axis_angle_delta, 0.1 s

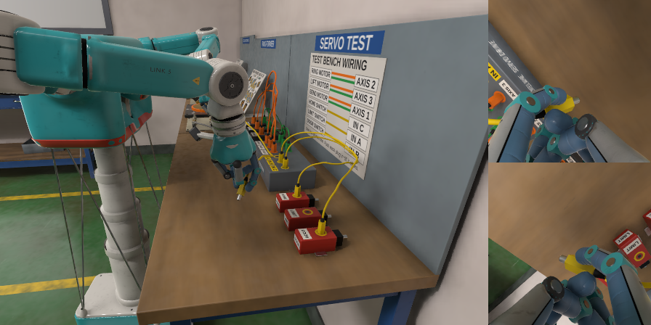R 443 -451 990, 12 13 -98, 98 14 14, 0, tips 0 26 79, 17 0 125, 0 19 126, 16 0 92. L 383 37 996, 22 -14 -97, -95 -24 -18, 0, tips 0 -26 79, 14 0 124, 0 -21 126, 15 0 93. Base. Camera 426 -950 1256, 5 92 -39, 100 -5 0

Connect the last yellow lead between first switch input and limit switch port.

right position: 2.1 0.6 0.4; rotation: 0.65 -0.48 -0.60 6.7; thumb: 0.0 -0.3 0.7; index: -0.9 0.0 -0.3; middle: 0.0 -1.0 -0.4; ring: 0.5 0.0 -1.1
left position: 2.1 -1.0 0.4; rotation: -0.42 -0.56 0.72 7.7; thumb: 0.0 0.2 0.6; index: -0.5 -0.2 -0.2; middle: 0.1 1.2 -0.4; ring: 0.3 0.0 -0.9
